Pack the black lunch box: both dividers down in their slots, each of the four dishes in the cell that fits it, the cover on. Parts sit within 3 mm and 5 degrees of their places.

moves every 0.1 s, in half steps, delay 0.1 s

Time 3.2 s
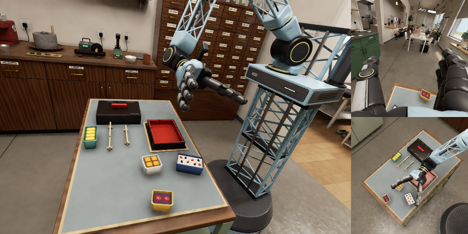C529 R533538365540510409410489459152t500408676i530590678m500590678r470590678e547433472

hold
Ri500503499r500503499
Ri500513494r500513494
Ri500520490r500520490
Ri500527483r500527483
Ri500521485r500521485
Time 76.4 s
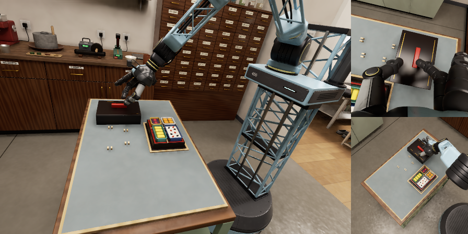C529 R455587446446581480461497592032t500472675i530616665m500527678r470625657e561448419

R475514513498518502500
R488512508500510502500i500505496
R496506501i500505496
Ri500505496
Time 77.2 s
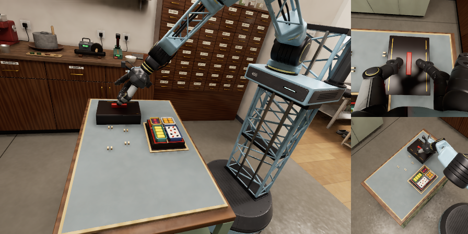C529 R449590449442581486475498597032t500472675i530621660m500527678r470625657e559451419

hold
Ri500502498
R500506500500502500500
R500518498
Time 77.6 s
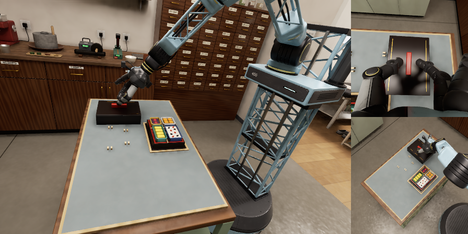C529 R449590449442581486475498597032t500472675i530625657m500527678r470625657e559451419

R500528498t500502500m500497500
R500528500t500504500m500495500
R500520502
Rt500504500m500496500
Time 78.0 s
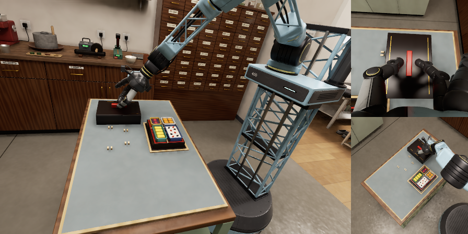C529 R449595449442581487475498597026t500474675i530625657m500524678r470625657e557455418

Rt500501500
Rt500505499i500496503m500491497r500497502
Rt500509498i500493506m500486495r500493506
Rt500499501i500501499m500501501r500501499
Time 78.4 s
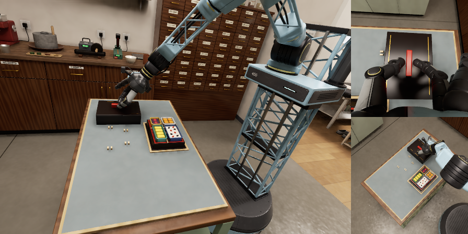C529 R449596449442581487475498597016t500478675i530622659m500517676r470622659e557456417

Rt500498501m500504502
Rt500503499i500501499m500495499r500501500
Rt500511496i500493506m500484494r500493506
Rt500514495m500480492
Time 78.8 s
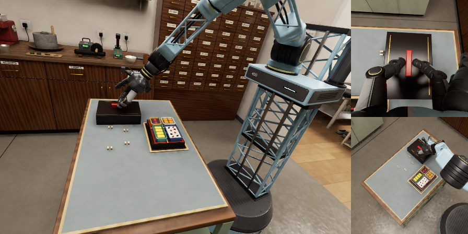C529 R449596449442581487475498597013t500479675i530623659m500515677r470623658e557456417

Ri500492506r500490508
Ri500492506r500494504
Rt500512496i500492505r500496503
Ri500492505r500498502
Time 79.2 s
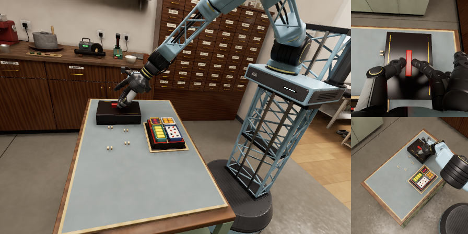C529 R449596449442581487475498597010t500480675i530612667m500514676r470609669e557456417

Ri500492505
Ri500492505m500482492
Ri500492504r500497502
R502490498
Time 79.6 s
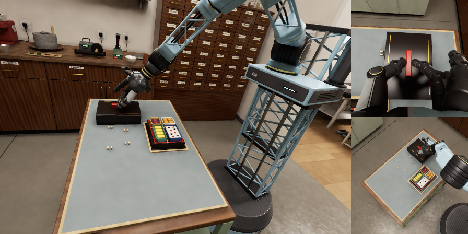C529 R449596449442581487475498597010t500481675i530602673m500514677r470608670e557456417

R504472499498498500500i500496502r500496502
R511456494498490500500i500496502r500499500e516464510
R524446491500480500500r500499500
R536448483500470500500r500496502
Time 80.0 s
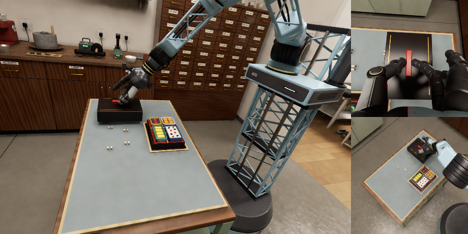C529 R451590448443580483471499596010t500481675i530596676m500514677r470604672e558452419

R543454483500464500500
R545466481500460500500r500495502
R546474479500460500500
R547480480500460498500r500496502
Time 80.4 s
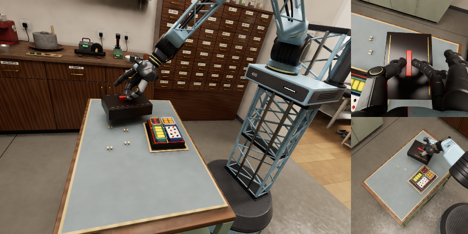C529 R460581444449580470447498585010t500481675i530595676m500514677r470599674e563443421

R547482482498460498500r500496502
R547486482498460498500
R546488479498460500500e500490510
R546490477500458500500
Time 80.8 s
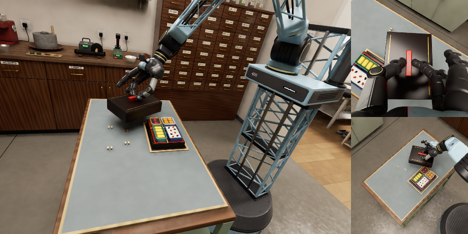C529 R470578439460581457425498567010t500481675i530595676m500514677r470595676e564439425

R546494477500458498500
R547496480498460498500
R547496480498460498500
R546496477500458500500e498502502
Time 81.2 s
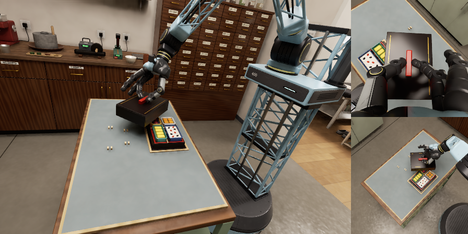C529 R480576435474581447409498542010t500481675i530595677m500514677r470595676e564437426

R544498477500458500500e497506497
R546502477498460498500
R546504477498460498500
R546504479500458500500
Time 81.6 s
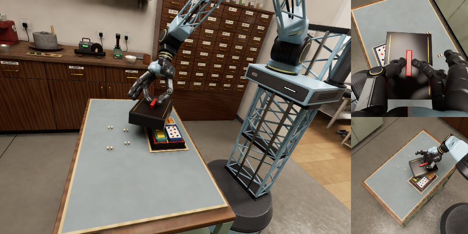C529 R490577429490581442401498514010t500481675i530595677m500514677r470595676e564437426

R546506477500458500500
R544510477500462498500e497516487
R537514480500466498500e497518485
R530516484500472498500e494518489
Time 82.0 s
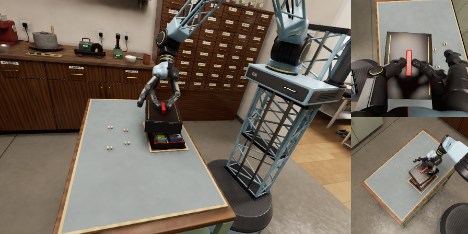C529 R500578425507581442401498486010t500481675i530595676m500514677r470595676e564438425

R521516490498482500500e493516492
R511512496498490500500e493512494
R505508497e497506497
Re498502500
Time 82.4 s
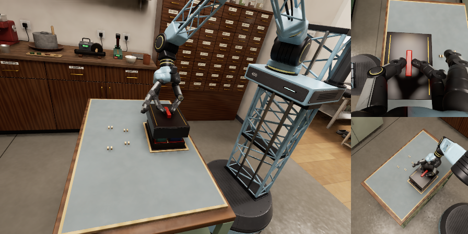C529 R504581423514580442404498474010t500481675i530595676m500514677r470595676e563442423

hold
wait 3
R502500500
hold
hold
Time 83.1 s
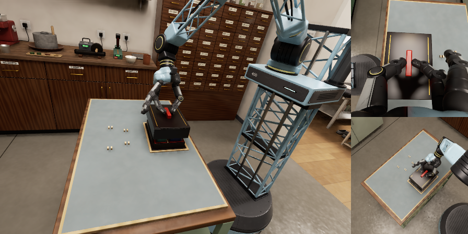C529 R504582423514580442404498474010t500481675i530595676m500514677r470595676e562442423

R500498500
R500504500
R498514498502498500500
R498524498
R498530498
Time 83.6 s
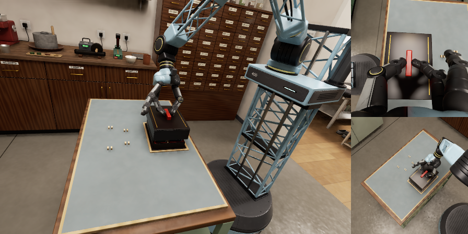C529 R504584422515581443404499473010t500481675i530595676m500514677r470595676e562443423

R500532500
R500534502
R500530502
R500524500e489522494
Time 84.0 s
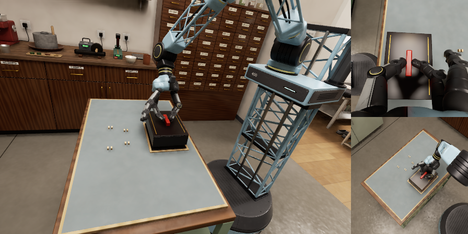C529 R504591422515581443404499473010t500481675i530595676m500514677r470595676e559448422

R502514500
R502506500
hold
hold
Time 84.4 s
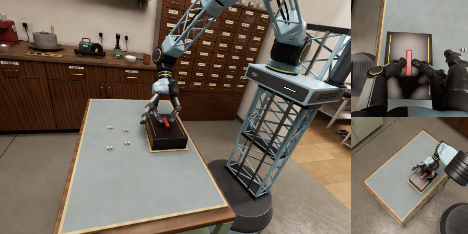C529 R504594422515581443404498473010t500481675i530595676m500514677r470595676e557451421

hold
R500500500t500506498m500491497
Rt500499500m500499500
Rm500501500
hold
Rt500499500m500501500
hold
Rt500498500m500502500
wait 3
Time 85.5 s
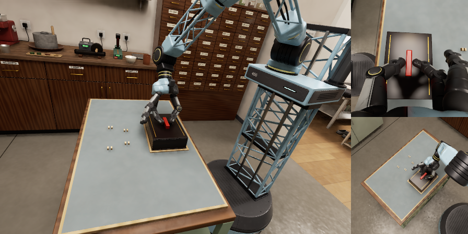C529 R504594422515581443404498473018t500477675i530595676m500518677r470595676e557451421

R500492502
R499480504m500499500
R498462510i500511494m500502500r500511494
R497446516i500517491r500517491
R496430520t500497501i500519489m500506501r500520488e524458513
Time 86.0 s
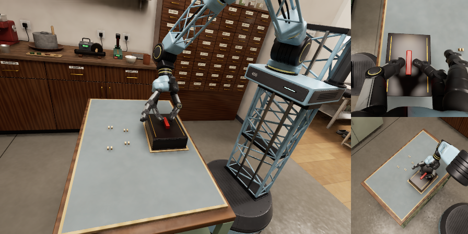C529 R504590423515581443404498473018t500477675i530597675m500518677r470597675e559447422

R495418523t500493501i500516489m500509501r500516489e528454514
R493418523t500490501i500511491m500511501r500512490e527452518
R493426523t500488500i500509492m500512500r500509493e522458521
R494444519i500506495
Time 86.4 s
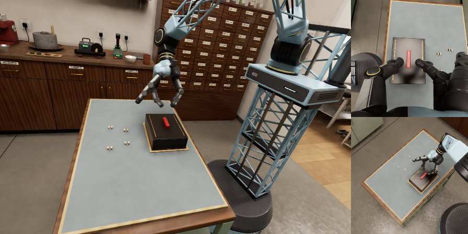C529 R503574428514581443404498473032t500472676i530618662m500527678r470619662e564437426

R497460512r500503498
R499476506
R499490504
hold
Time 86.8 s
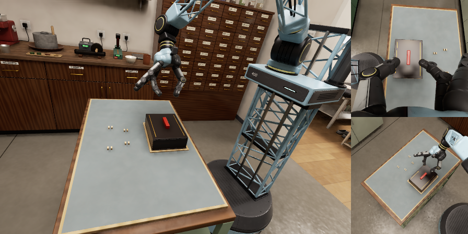C529 R502565431514581443404498473049t500463676i530625657m500535678r470624657e567432429

Rr500501499
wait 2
Rr500502498
hold
R500498500
hold
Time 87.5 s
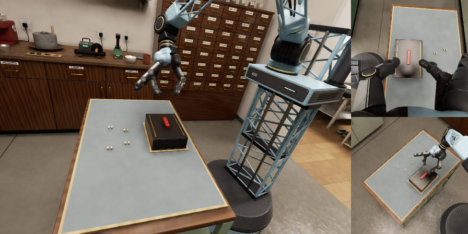C529 R502565431515581443404498473049t500463676i530625657m500535678r470623659e567432429

hold
hold
hold
hold
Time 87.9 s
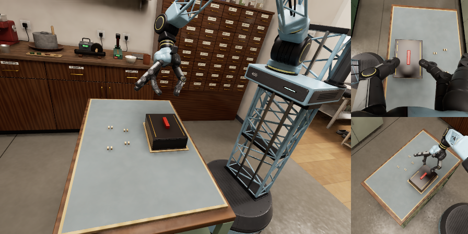C529 R502564431515581443404498473049t500463676i530625657m500535678r470623659e567432429

hold
hold
hold
hold
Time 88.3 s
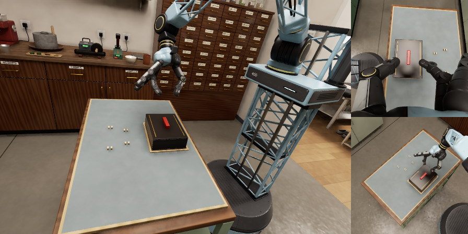C529 R502564431515581443404498473049t500463676i530625657m500535678r470623659e567432429

done
